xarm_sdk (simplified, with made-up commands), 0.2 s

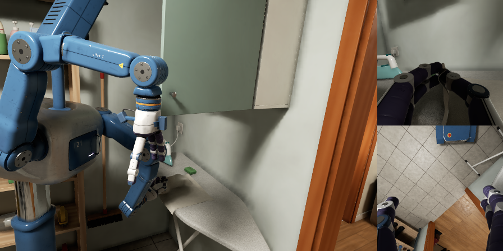R 546 -225 1329, 0 0 -100, 0 100 0, 126, tips 0 -75 146, 12 74 147, -12 74 147. L 370 368 968, 36 90 23, 93 -34 -16, 0, tips 0 7 147, 12 -5 148, -12 -6 147. Camera 800 -769 1601, -26 93 -26, 96 29 7
right.set_servo_cartesian([545.9, -224.7, 1329.2, -180.0, -0.2, 180.0])
right.set_gripper_position(850)
right.move_thumb(0.0, -74.9, 145.6)
right.move_index(11.5, 73.6, 146.7)
right.move_middle(-11.5, 73.6, 146.7)
left.set_servo_cartesian([370.2, 367.5, 968.1, -34.5, -74.0, -76.4])
left.set_gripper_position(0)
left.move_thumb(0.0, 6.9, 146.6)
left.move_index(11.5, -4.9, 147.5)
left.move_middle(-11.5, -6.4, 147.3)

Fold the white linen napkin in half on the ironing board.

right.set_servo_cartesian([545.8, -224.8, 1329.3, -180.0, -0.1, 180.0])
left.set_servo_cartesian([384.1, 360.3, 967.6, -53.7, -68.8, -61.7])
left.move_thumb(0.0, -1.9, 142.8)
left.move_index(11.5, 3.3, 144.4)
left.move_middle(-11.5, -0.3, 144.4)
